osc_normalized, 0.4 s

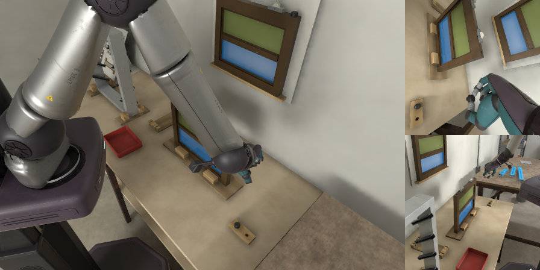R 546 -11 250, 39 -12 -92, 28 96 0, 6, tips 18 32 106, 18 61 108, 6 45 63, -10 42 56, -22 42 51. Camera 315 -446 845, 15 72 -68, 98 -20 0

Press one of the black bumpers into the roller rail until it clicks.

[-0.034, 0.496, 0.288, 0.007, -0.005, 0.163, 1.00, 0.000, 0.000, 0.000, 0.000, 0.000, 0.000, 0.000, 0.000, 0.000, 0.000, 0.000, 0.000, 0.000, 0.000, 0.000]
